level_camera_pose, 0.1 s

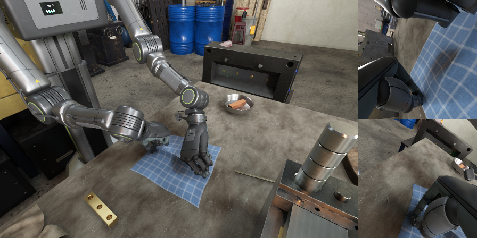R -111 499 479, -6 100 4, 51 0 86, 0, tips 19 49 146, 20 65 148, 8 53 75, -12 51 67, -26 50 61. L 72 497 367, 45 85 -28, 52 0 86, 0, tips 14 -51 148, 20 -61 149, 7 -52 81, -11 -48 71, -25 -47 64. Camera 515, -1 60 80, 100 2 0
R472625370494600504551500586000t500500500i500500500m500500500r500500500l500500500 L518624342545585472552500586000t500500500i500500500m500500500r500500500l500500500

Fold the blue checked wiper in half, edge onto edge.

Rt505535481i507465480 L518626342545585473552500586001t510457476i508542475m500500497r499499497l500499497
